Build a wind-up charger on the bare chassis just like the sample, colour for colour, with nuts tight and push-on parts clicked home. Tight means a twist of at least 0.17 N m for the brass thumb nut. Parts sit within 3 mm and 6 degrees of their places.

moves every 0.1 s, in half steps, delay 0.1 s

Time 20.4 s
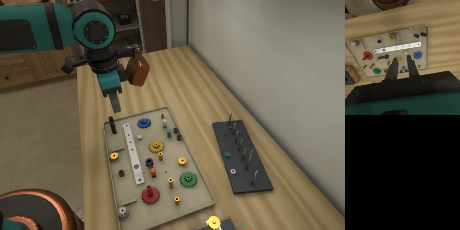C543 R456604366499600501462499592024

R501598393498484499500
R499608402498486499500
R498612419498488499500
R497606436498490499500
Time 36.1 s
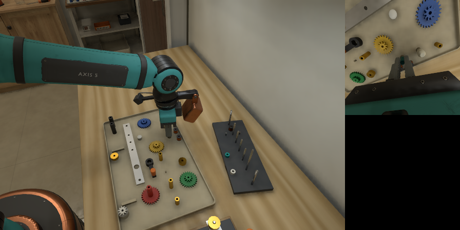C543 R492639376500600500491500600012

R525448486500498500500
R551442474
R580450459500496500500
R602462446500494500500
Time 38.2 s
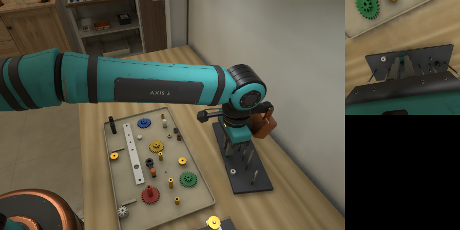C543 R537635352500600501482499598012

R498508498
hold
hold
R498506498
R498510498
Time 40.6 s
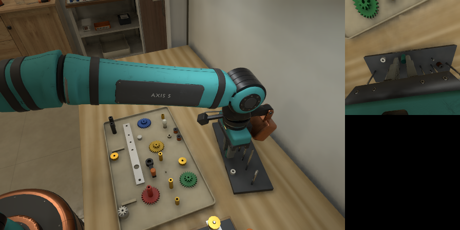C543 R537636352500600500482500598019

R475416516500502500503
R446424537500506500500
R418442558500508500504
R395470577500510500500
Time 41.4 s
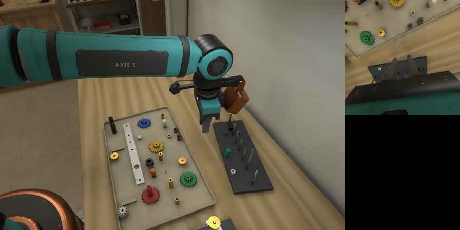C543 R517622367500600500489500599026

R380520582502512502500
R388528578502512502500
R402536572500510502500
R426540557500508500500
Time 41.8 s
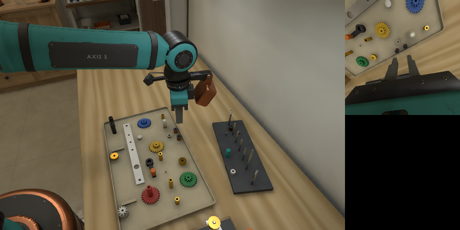C543 R499625380500600500496500600026

R449540539
R472528522
hold
R494504502
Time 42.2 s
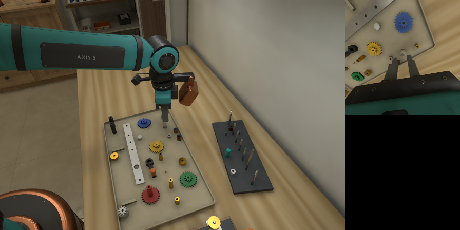C543 R489632388500600500499500600026

hold
hold
hold
R496510496
R494520496
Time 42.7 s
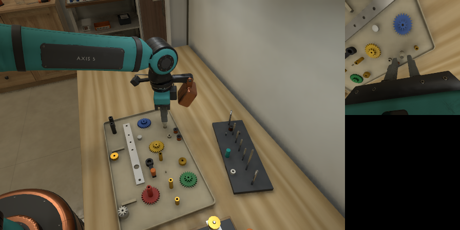C543 R488632388500600500499500600026

R496530496
R498530498
R498524498
R498516498
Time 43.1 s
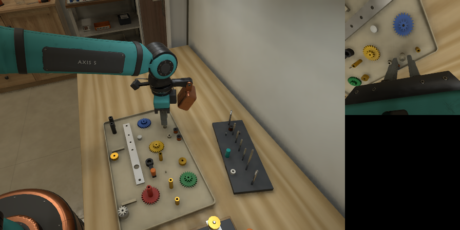C543 R488637388500600500499500600026

R498508498
hold
hold
R498498498500500500474
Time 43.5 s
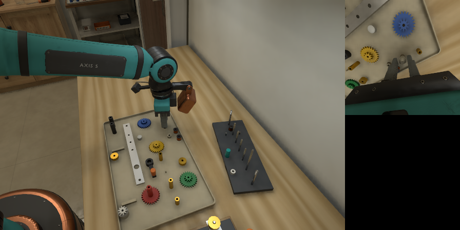C543 R488639388500600500499500600026

hold
hold
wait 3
R498480498
R500464494
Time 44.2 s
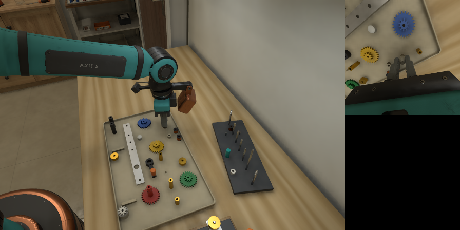C543 R488639388500600500499500600017

R514446478502502500500
R534442460
R558448440500506500500
R578460424500508500500
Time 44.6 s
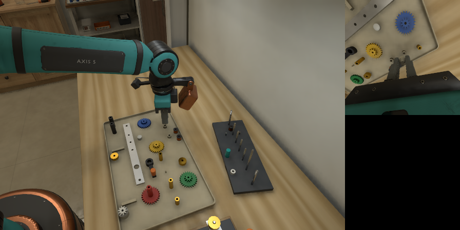C543 R490633385500600501500499600017

R589470413500510500500
R596478408500510500500
R601486405498510500500
R603490403498510498500
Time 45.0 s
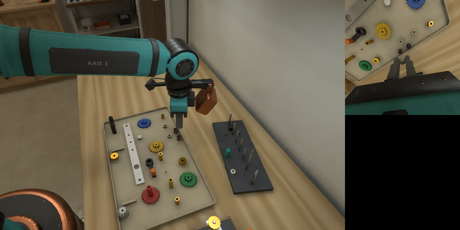C543 R503627373499600501505499600017

R604494399498510498500
R605496396500510498500
R601500397500510500500
R596504398500510500500
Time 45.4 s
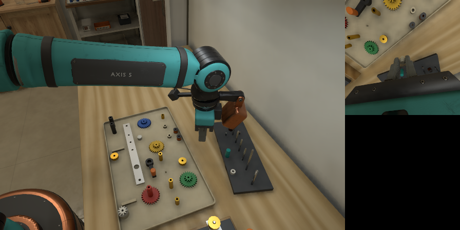C543 R520626358500600501510499599017

R586514405500510500500
R576524417
R554534440498506498500
R536536460
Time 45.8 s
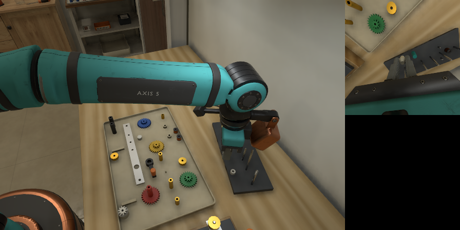C543 R534628342499600501515499599017

R517528479
hold
hold
hold
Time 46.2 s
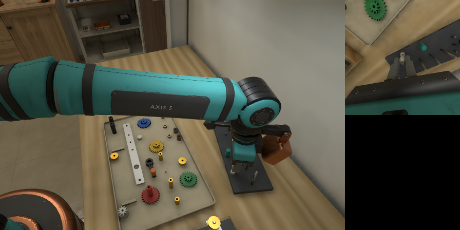C543 R539633337500600500517500599017

hold
R496498501
R494500503
R492500503
R494502503
R496504501
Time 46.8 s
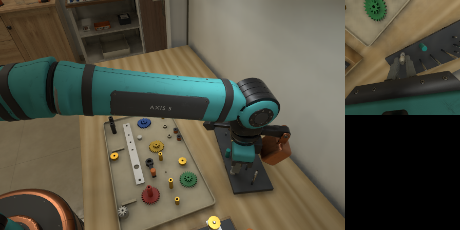C543 R539634337500600500517500599017

R496508501
hold
R498504498
hold
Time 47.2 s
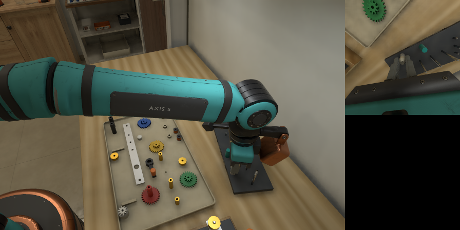C543 R539635338500600500517500599017

hold
R498506498
R498510498
R500512498
R500514498
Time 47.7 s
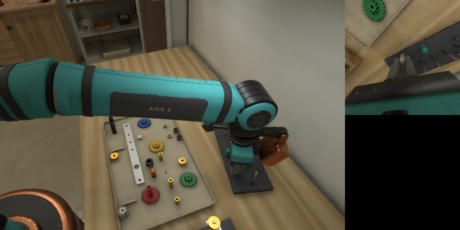C543 R539636338500600501517499599017

hold
R500510498
R500506498500500500500
hold
hold
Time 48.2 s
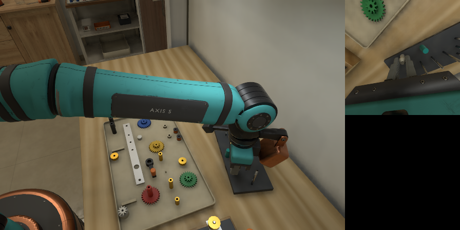C543 R539637338500600501517499599017

R500500498
R500496498
R500494498
hold
hold
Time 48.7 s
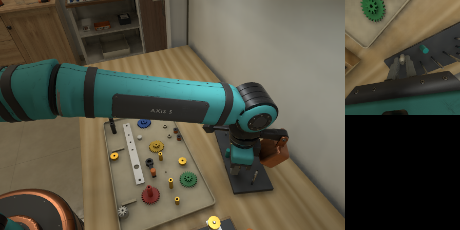C543 R539637338499600501517499599017

R500494498500500498514
R500494498500500498507
hold
hold
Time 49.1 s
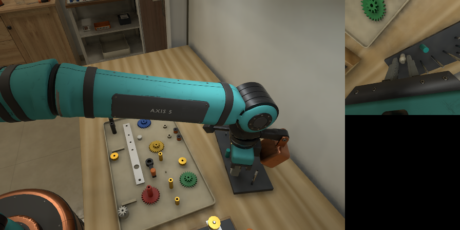C543 R539636337500600501517499599024

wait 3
R498480500
R496460503
R493434507
R485420517
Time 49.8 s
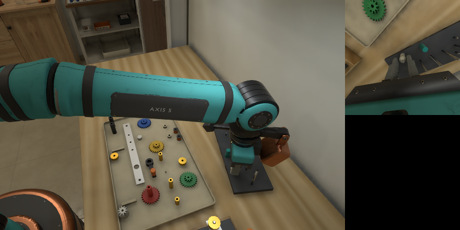C543 R539634337500600501517499599024

R461428543
R437446570500500500503
R417470593
R407486607500500500497
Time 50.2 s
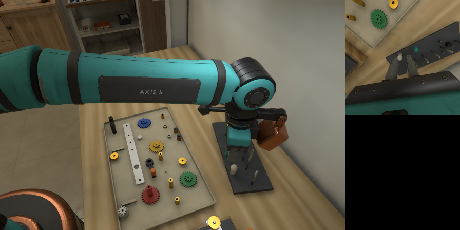C543 R534623343500600501517499599024

R404502612
R402508614
R404512616
R405508618
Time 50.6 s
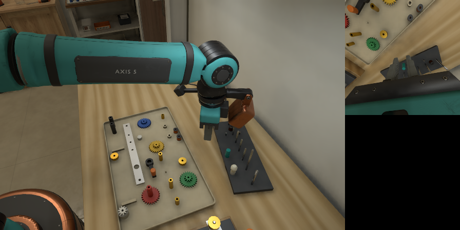C543 R520623360500600500517500599021

R403510618
R402510616
R404516612
R407522607
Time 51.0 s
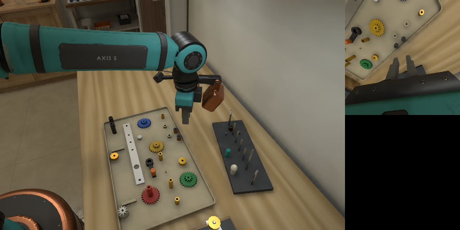C543 R505625379500600500517500599021

R414536598
R425546584
R446550560
R463548535
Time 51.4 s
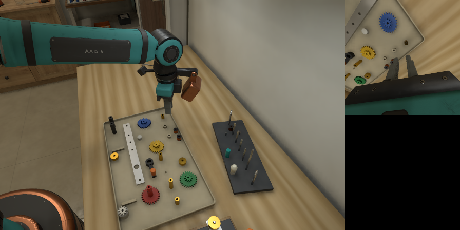C543 R491630395500600500517500599021

R480532516
hold
R496504501
hold
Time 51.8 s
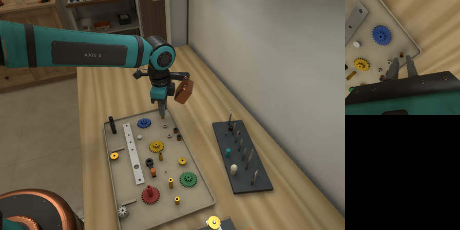C543 R487636400500600500517500599021

hold
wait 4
R499496496
hold
hold
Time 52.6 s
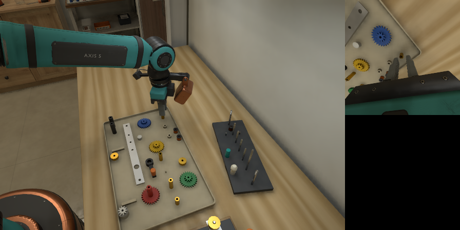C543 R487637400500600501517499599021

hold
R495508497
R493518495
R491528495
R493528497
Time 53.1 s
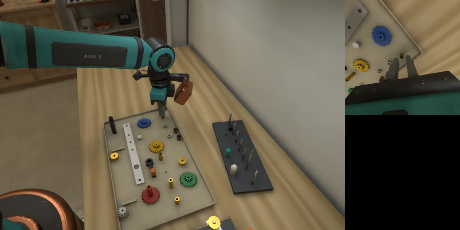C543 R486638400500600501517499599021

R496522499
R498516498
hold
R497502496
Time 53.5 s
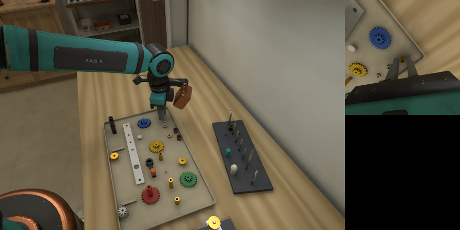C543 R486642400500600501517499599021

hold
R498496498500500500479
hold
hold
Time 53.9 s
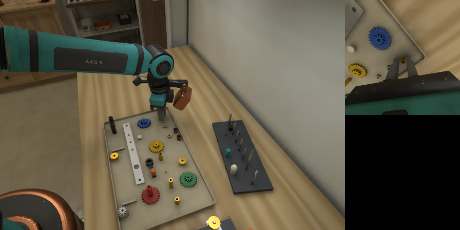C543 R485643399500600501517499599015

hold
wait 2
R497482496
R499464496
R510438490
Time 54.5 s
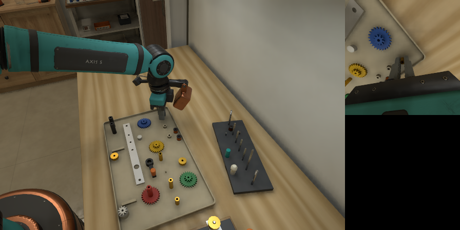C543 R485642399500600500517500599011

R526420483
R555416466
R581422452
R603438440
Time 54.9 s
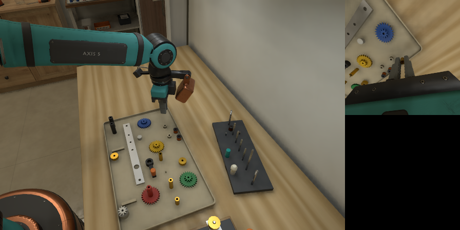C543 R489632397500600501517499599011

R613452436
R618468433
R620476430
R622482428
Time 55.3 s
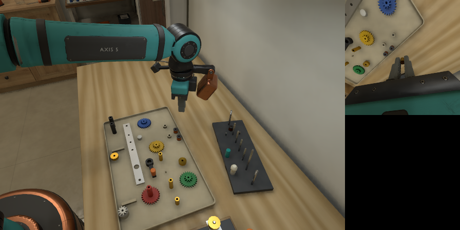C543 R506623388500600501517499599011

R622484428
R623488426
R623492426
R616502431
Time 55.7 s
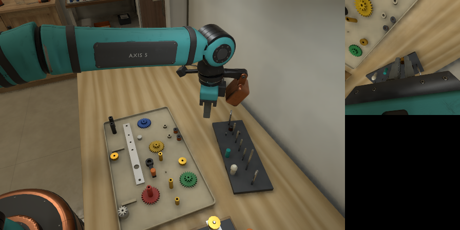C543 R526621377500600501517499599011

R603512439
R575524454
R550528471
R526522483
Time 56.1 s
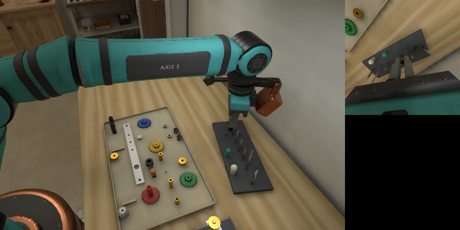C543 R544624367499600501517499599011

hold
R502504498
hold
hold
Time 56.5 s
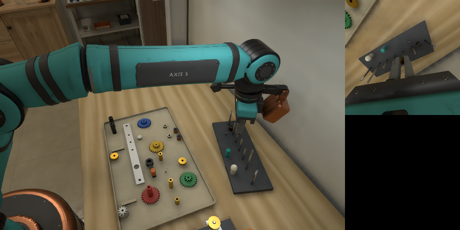C543 R546626365500600501517499599011

hold
hold
R498498500
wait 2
R498498502
hold
R498498502
R498498500
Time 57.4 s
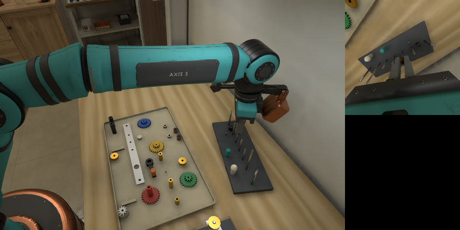C543 R546626366500600501517500599011

R498504500
R498508500
hold
hold
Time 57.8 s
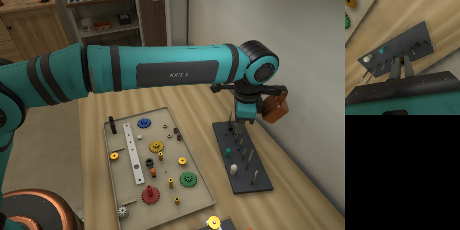C543 R546627366500600500517500599011

hold
hold
R498510498
R498522498
R498538498
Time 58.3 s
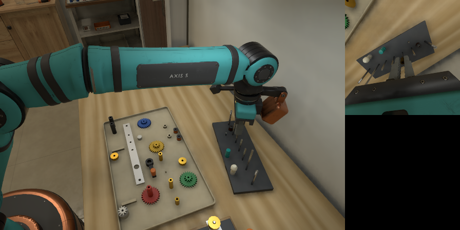C543 R546628366500600500517500599011

R497546496
R496550499
R496546499
R496536501
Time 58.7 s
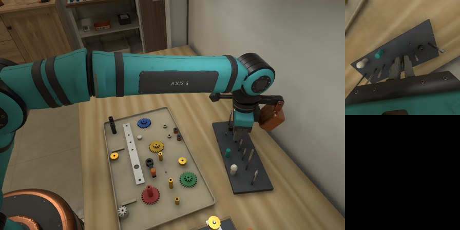C543 R546636366500600501517499599011

R496526501
R496514501
hold
hold
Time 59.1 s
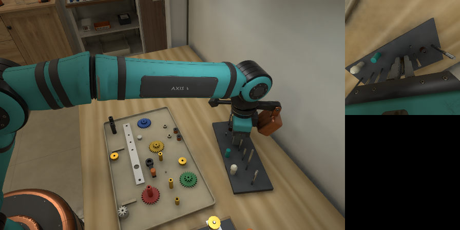C543 R546640366500600500517499599011

hold
R496500501500500502514
R496500501500500502507
R498498500
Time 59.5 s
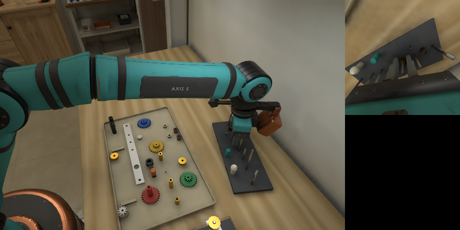C543 R546641366500600501517500599019

hold
hold
hold
R500480498
R500460498
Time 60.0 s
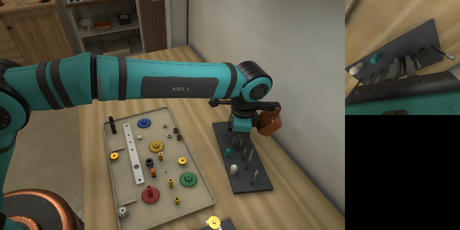C543 R546641366499600501517500599018

R500428498
R497402496
R487390484
R472390468
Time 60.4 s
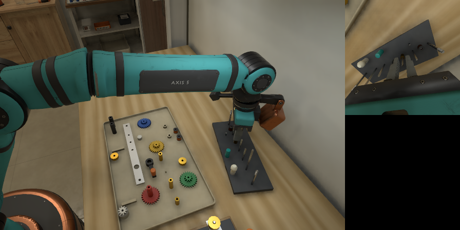C543 R546632366499600501517500599018

R447418442
R424450422500500500505
R409480408
R404496401500500500497
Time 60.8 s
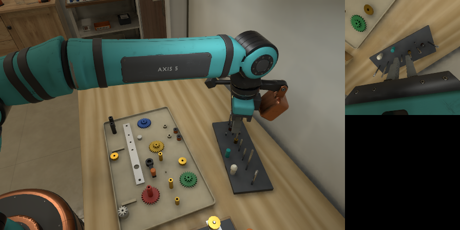C543 R540618359500600501517499599023

R399506400
R397512398
R395512398
R395514398
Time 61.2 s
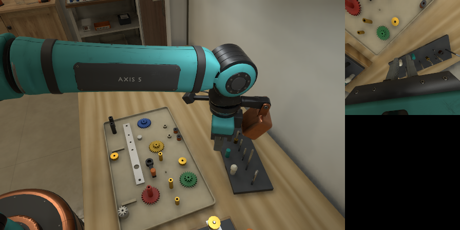C543 R522619341500600501517499599020

R395522398
R397534400
R408550412
R423562428
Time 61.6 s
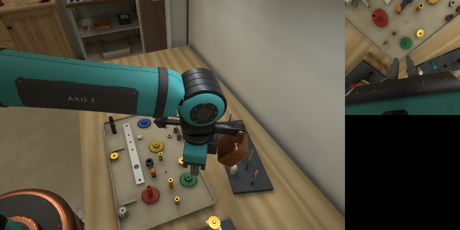C543 R506623325500600501517499599020

R445564451
R467556471
R483536487
R491518493
